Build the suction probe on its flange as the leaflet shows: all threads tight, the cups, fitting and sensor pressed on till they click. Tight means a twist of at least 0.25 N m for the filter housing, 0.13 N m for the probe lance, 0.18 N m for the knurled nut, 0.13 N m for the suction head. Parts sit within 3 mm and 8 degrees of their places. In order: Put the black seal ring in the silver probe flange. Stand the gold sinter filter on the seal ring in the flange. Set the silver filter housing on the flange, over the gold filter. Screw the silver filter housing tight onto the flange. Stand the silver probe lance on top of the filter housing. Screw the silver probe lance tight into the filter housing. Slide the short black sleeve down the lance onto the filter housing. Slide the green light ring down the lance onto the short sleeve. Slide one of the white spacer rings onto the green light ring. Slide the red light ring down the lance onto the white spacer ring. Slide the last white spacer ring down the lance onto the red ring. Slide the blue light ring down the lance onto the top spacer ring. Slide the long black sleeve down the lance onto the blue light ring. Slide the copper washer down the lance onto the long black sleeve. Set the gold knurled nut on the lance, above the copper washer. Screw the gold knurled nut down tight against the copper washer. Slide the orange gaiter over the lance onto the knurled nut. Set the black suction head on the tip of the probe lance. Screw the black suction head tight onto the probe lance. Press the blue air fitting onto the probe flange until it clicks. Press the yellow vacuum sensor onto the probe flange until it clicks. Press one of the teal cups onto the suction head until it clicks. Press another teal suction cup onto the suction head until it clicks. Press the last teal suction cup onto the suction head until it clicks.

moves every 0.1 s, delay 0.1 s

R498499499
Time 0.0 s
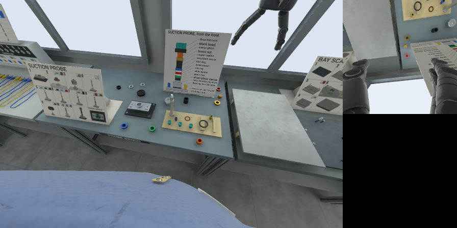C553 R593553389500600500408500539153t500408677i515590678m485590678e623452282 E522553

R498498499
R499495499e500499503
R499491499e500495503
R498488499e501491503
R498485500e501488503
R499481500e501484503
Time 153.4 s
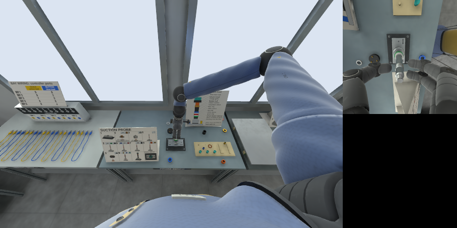C549 R508686366496600497491497400035t500470659i515527660m485527660e607552369 E491548

R528471508e532481484
R543485511500498500500e542488478
R551495512500498500500i500501500
R554503512500498500500
R553505511500498500500
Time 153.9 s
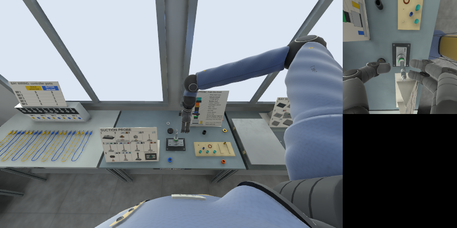C549 R524673371496600498494497400041t500467659i515531660m485531660e625543360 E491548

R553507510500497500500e543504469
R553508509e541504468
R553509509501498500500e539505467
R554510510501498500500e538506466
R553510510501498500500e533506468
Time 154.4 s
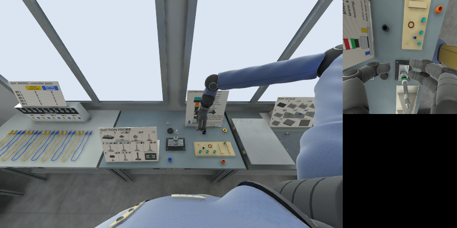C549 R552677377495600497498497400042t500467659i515531660m485531660e647544344 E491548

R553512510501498500500e530505469
R553513510501497500500
R551513511501497500500
R551514511501498500500
R551514512501498500500
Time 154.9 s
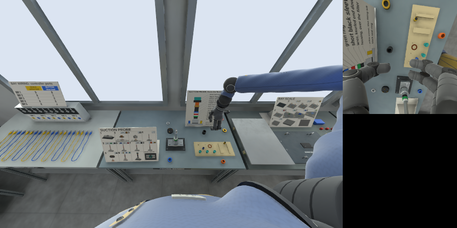C549 R581684383494600498503498400042t500467659i515531660m485531660e662547328 E491548

R551515513501498500500e517514478
R550516515501498500500e513514481
R550518516501498500500
R548518518501498500500
R546517522501498500500
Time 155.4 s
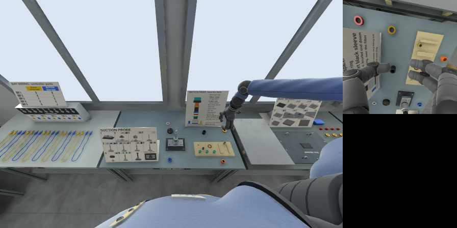C549 R610695391493600497507498400042t500467659i515531660m485531660e670554316 E491548

R544518525501498500500
R540520529502497500500e491507514
R536521534
R528521540501498499500
R520522544501498499500
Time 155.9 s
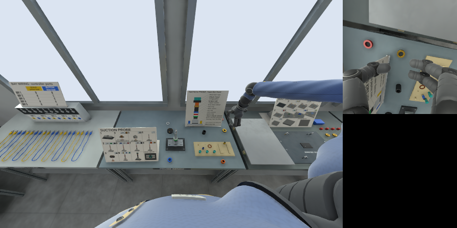C549 R632706406492600498511499401042t500467659i515531660m485531660e664558324 E491548

R509522548502497500500
R500522546
R493520541501498499500
R490517534501498499500
R489513526
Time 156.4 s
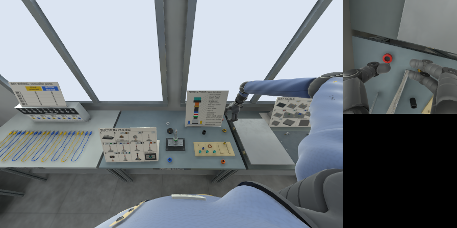C549 R636718429491600497516499401042t500467659i515531660m485531660e646568342 E491548

R491510518
R494505509
hold
R499498498501500500500
hold
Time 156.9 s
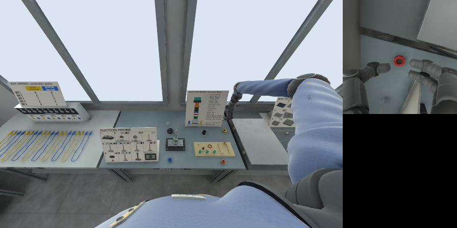C549 R633723436492600498516499401042t500467659i515531660m485531660e641572346 E491548

hold
hold
hold
R496507499
R494516500e484515509
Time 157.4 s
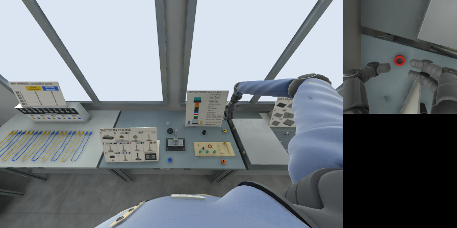C549 R633723436491600498516500401042t500467659i515531660m485531660e641572346 E491548

R494523500
R496523499t500505500i500495500m500496500
R499519498t500506500m500495500
R499511499i500495500m500495500
R499504498t500503500i500495500m500495500
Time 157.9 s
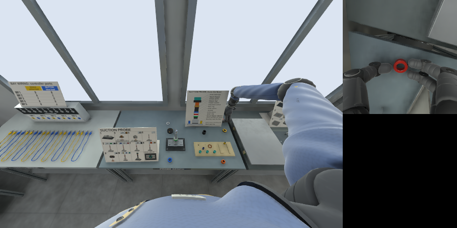C549 R632734437491600498517500401034t500471659i515527660m485528660e636579349 E491548

Rt500502500i500495500m500495500
Rt500502500i500495500m500495500
Rt500498500i500499500m500499500
Rt500501499i500499499m500499499
Rt500503497i500497498m500498498
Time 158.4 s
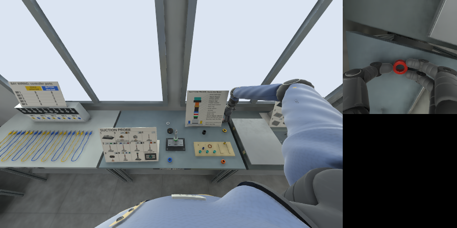C549 R632735437491600498517500401029t500472659i515523661m485523661e635580349 E491548

Rt500506497i500496498m500497498
hold
Rt500505498i500495498m500496499
Rt500505499
hold
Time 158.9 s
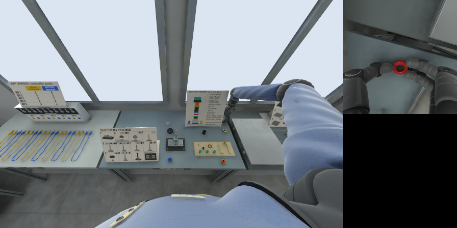C549 R632735437491600498516500401027t500474658i515523660m485523660e635580349 E491548

Rm500496499
hold
hold
R500490497
R501482496
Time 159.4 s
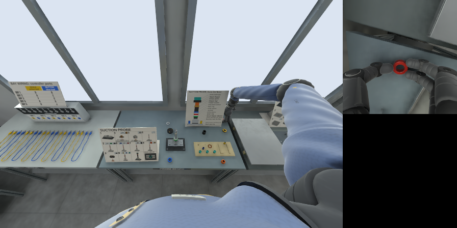C549 R632735436491600498517500401027t500474658i515523660m485522660e635580349 E491548

R504476489500501500500
R506474480500501500500
R510470471500501500500
R510469463500502500500
R506469456
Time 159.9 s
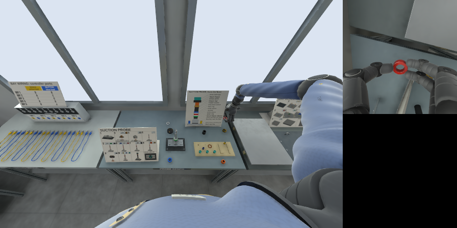C549 R635722427492600499515501401027t500474658i515523660m485522660e647570341 E491548

R500470453499502501500e533480466
R490470454499502501500e528482470
R480471458
R468473463499502500500
R461474468
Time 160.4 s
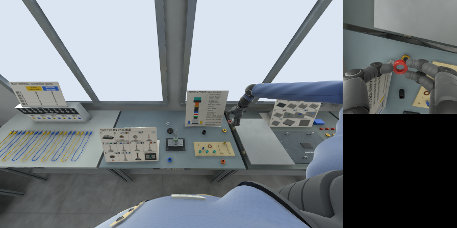C549 R630708405492600500511501401027t500474658i515523660m485522660e666559322 E491548

R455476474499502501500
R452477478499502501500e499493503
R450478482498502500500e494494509
R450479484498502500500e492497512
R449481485e491497512
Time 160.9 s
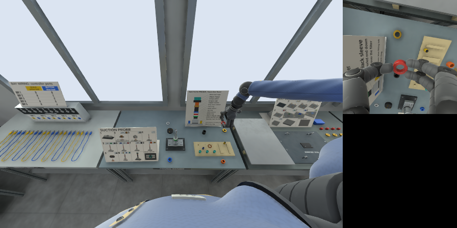C549 R607695394492600500507501400027t500474658i515523660m485522660e669554318 E491548

R448480486500501501500e489496516
R448481486499502501500e487496518
R448481486499502500500e485497520
R448480488500502500500e484497522
R448481488500502500500e482497522
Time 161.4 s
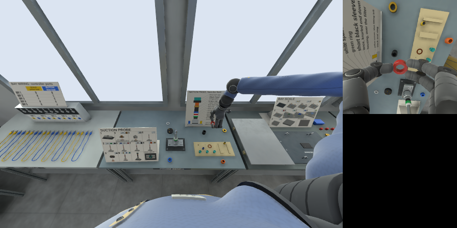C549 R580686387492600500504501400027t500474658i515523660m485522660e663552326 E491548

R448481487499502501500e480495523
R448482486499502501500
R448482486
R448482486499501500500
R449482486499502500500e471493527
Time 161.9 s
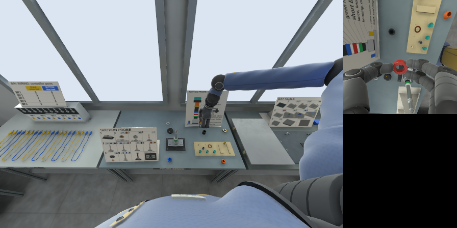C549 R553677381491600500501500400027t500474658i515523660m485522660e652550339 E491548

R449482485500502500500
R449482484500502500500
R449482484500502500500
R450482484e464493525
R453484484e465490523
